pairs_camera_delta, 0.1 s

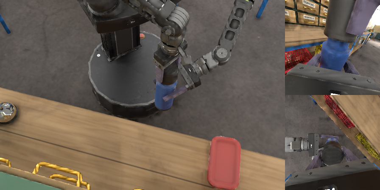R 89 -82 1079, -1 47 88, -73 60 -33, 72. L 74 -21 1176, -87 50 7, -42 -80 43, 73. Camera 1024, -1 -47 -88

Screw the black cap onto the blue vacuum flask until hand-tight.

R: position x=+0 y=+7 z=+14 rotation rx=-0.1 ry=+0.1 rz=+0.0 grip=-3 | L: position x=+0 y=-1 z=-1 grip=-3
